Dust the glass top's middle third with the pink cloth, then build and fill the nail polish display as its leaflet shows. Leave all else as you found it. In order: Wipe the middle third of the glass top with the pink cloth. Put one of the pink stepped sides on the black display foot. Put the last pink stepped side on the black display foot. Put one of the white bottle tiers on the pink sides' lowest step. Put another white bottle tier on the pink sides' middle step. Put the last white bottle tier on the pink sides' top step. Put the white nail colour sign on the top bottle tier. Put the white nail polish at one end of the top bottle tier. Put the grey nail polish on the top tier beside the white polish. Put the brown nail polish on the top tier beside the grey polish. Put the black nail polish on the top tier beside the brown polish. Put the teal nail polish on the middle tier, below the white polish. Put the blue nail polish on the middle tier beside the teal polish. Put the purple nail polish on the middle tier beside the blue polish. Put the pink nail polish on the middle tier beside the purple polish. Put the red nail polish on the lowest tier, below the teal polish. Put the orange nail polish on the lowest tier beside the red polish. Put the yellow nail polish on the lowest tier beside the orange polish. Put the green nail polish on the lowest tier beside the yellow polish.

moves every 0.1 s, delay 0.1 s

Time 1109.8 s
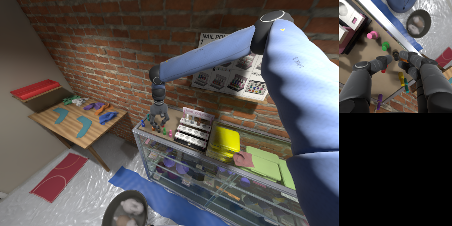C540 R482641387495600499404495473015t500480677i515518678m485518678e582512363 E500540

R498514498
R498511499
R498506499
hold
R498499498
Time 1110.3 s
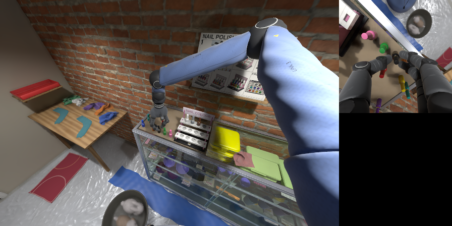C540 R481647387495600499404495473015t500480677i515518678m485518678e581515364 E500540

hold
hold
hold
Rt500505500i500495500m500495500
hold
Rt500505500i500495500m500495500
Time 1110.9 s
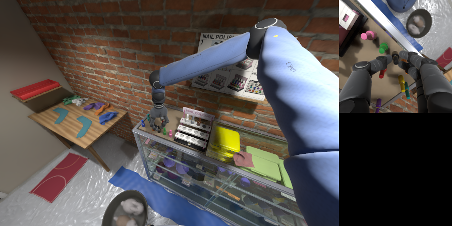C540 R481647387495600499404495473011t500482677i515516678m485517678e581515365 E500540

Rt500502499i500498499m500498499
Rt500504498i500497499m500496499
Rt500504498m500496498
Rt500505498i500497499m500495498
hold
